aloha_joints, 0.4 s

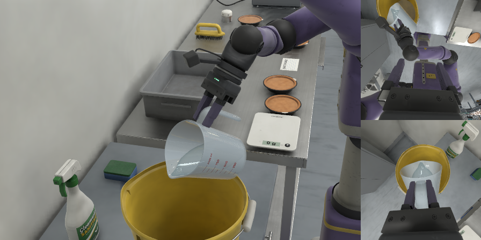R joints 60 -10 -67 87 35 -80 -149, 349 196 445, 40 47 -78, 77 -64 1, 22. L joints 133 22 -91 72 125 -115 58, 320 77 702, 0 0 -100, 0 -100 0, 68. Torso joints 736. Camera 139 945 942, 28 -79 -54, -95 -29 -6
[2.313, 0.384, -1.580, 1.265, 2.182, -2.007, 1.017, 1.00, 1.051, -0.177, -1.169, 1.517, 0.614, -1.401, -2.600, 0.32, 0.736]

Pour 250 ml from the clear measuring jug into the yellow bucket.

[2.313, 0.384, -1.580, 1.266, 2.182, -2.007, 1.018, 1.00, 1.054, -0.177, -1.167, 1.520, 0.616, -1.406, -2.599, 0.00, 0.736]
